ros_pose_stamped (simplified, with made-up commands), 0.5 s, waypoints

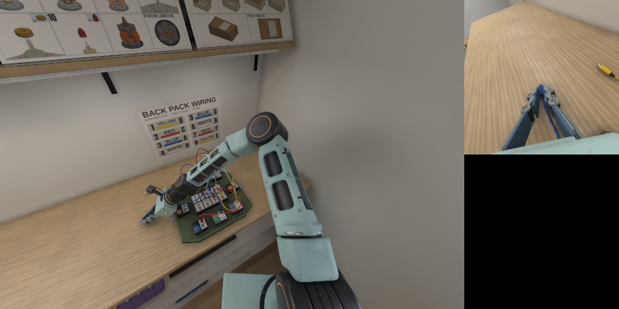R 299 523 24, -19 72 -67, 97 25 0, 11. Head 2 42. Camera 4 139 683, 74 3 -67, 4 -100 0
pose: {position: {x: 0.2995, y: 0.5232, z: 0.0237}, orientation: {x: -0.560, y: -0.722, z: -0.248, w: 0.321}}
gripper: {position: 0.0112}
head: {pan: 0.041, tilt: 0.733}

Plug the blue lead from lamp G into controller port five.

pose: {position: {x: 0.3015, y: 0.5038, z: 0.1022}, orientation: {x: -0.557, y: -0.791, z: -0.151, w: 0.202}}
gripper: {position: 0.0003}
head: {pan: 0.041, tilt: 0.731}
